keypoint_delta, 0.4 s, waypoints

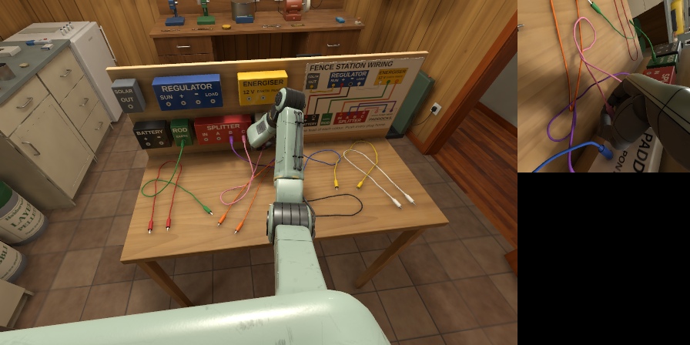R 31 595 669, 23 84 49, -94 32 -11, 0, tips 21 49 128, 25 61 131, 8 53 79, -14 50 71. Base. Head 83 48. Camera 682, 0 74 67, 100 0 0

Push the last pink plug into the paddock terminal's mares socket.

R513493490489519467487515469t501504498i501494497m500500499r500501500 B500500500
